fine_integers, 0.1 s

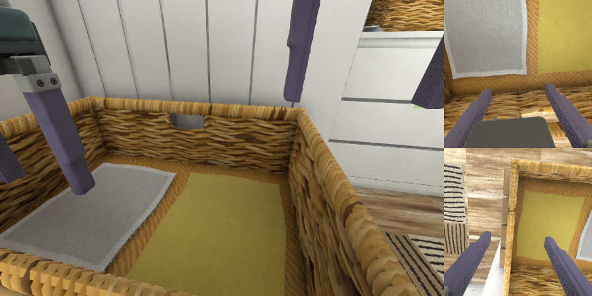R 345 -52 706, 0 0 -100, 0 100 0, 80. L 302 228 616, 0 0 -100, 0 -100 0, 80. Head 12 29. Camera 189 18 731, 86 18 -48, 20 -98 0
34515,-5209,70570,-13,-31414,4,8000,30181,22762,61629,-31415,2,8,8000,2022,5015

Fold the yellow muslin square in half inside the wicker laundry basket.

34518,-5205,68094,-15,-31415,0,8000,30183,22761,59150,-31418,2,3,8000,2027,5024
